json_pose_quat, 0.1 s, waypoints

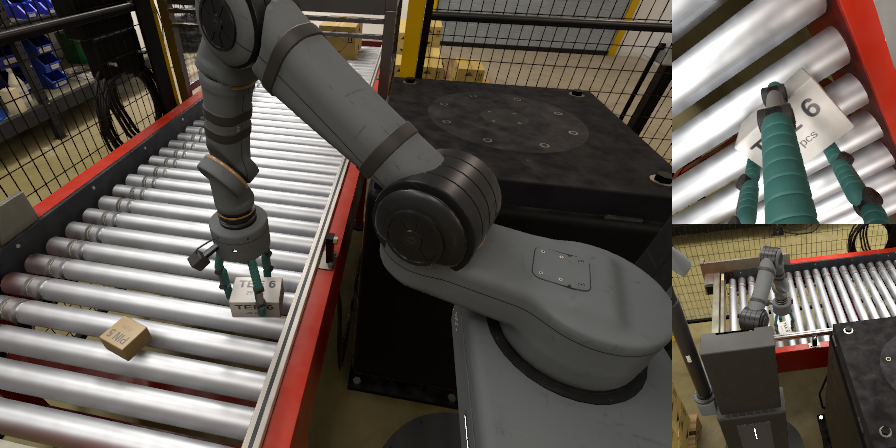R 511 -187 36, -1 0 -100, -98 -18 0, 82. Base. Camera 262 271 622, 13 -77 -63, -98 -18 2
{"arm": {"position": [0.511, -0.187, 0.036], "rotation": [0.001, 0.768, -0.641, -0.003], "gripper": 0.082}, "base": [0.000, 0.000, 0.000]}

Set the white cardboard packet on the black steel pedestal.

{"arm": {"position": [0.511, -0.187, 0.038], "rotation": [-0.001, 0.768, -0.640, -0.002], "gripper": 0.072}}
